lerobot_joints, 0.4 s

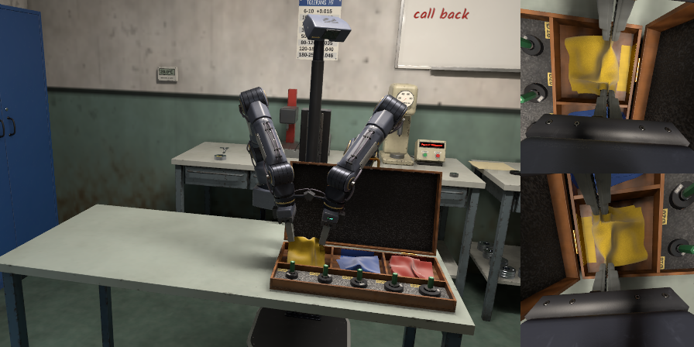R joints -16 54 0 86 -11 45 -65, 503 -19 80, -6 19 -98, 100 0 -6, 3. L joints 0 51 13 91 -25 47 -62, 500 86 80, -6 -19 -98, -100 0 6, 2. Torso joints 597. Base. Camera 1858 117 636, -95 -18 -24, -19 98 3
{"right_j1.pos": -16.3, "right_j2.pos": 54.4, "right_j3.pos": -0.2, "right_j4.pos": 86.5, "right_j5.pos": -10.6, "right_j6.pos": 45.2, "right_j7.pos": -65.3, "right_grip.pos": 2, "left_j1.pos": -0.1, "left_j2.pos": 50.6, "left_j3.pos": 12.7, "left_j4.pos": 90.9, "left_j5.pos": -25.1, "left_j6.pos": 46.8, "left_j7.pos": -62.1, "left_grip.pos": 2, "t1.pos": 597.2, "forward.pos": 0.0, "left.pos": 0.0, "turn_left.pos": 0.0}

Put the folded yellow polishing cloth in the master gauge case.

{"right_j1.pos": -16.2, "right_j2.pos": 54.7, "right_j3.pos": -0.2, "right_j4.pos": 86.8, "right_j5.pos": -10.4, "right_j6.pos": 45.0, "right_j7.pos": -64.9, "right_grip.pos": 1, "left_j1.pos": 0.1, "left_j2.pos": 50.9, "left_j3.pos": 12.6, "left_j4.pos": 91.1, "left_j5.pos": -25.0, "left_j6.pos": 46.8, "left_j7.pos": -62.2, "left_grip.pos": 0, "t1.pos": 597.2, "forward.pos": 0.0, "left.pos": 0.1, "turn_left.pos": 0.0}
